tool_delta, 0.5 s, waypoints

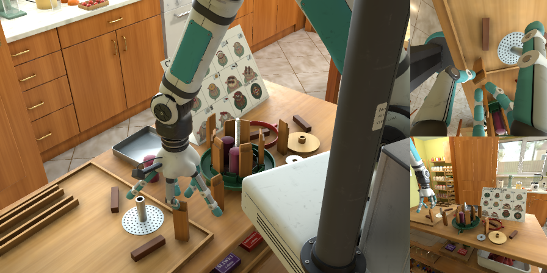R -81 696 780, 0 100 0, 28 0 96, 30, tips 0 -24 146, 109 -35 133, 13 18 146, -13 18 146, -102 -33 139. Base. Camera 847, -2 56 83, 100 3 0

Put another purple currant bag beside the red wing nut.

R476572431491500497513t500494500i503499497m505507500r495506501l488496490 B500500500
